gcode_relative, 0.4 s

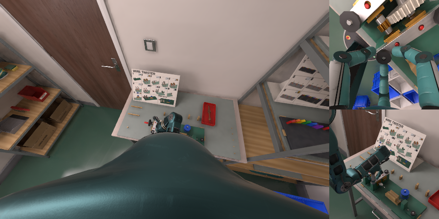R 345 31 126, 0 0 -100, 24 -97 0, 35, tips 0 -26 152, 22 13 152, -22 13 153. Base. Camera 96 4 919, 50 3 -87, 7 -100 0

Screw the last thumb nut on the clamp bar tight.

G91 G1 X0.0 Y0.0 Z0.0 A0.0 B0.0 C0.0 S0.0
M100 (thumb) 0.0 19.0 -8.7
M100 (index) -21.9 -13.0 -12.8
M100 (middle) 22.8 -13.0 -13.7
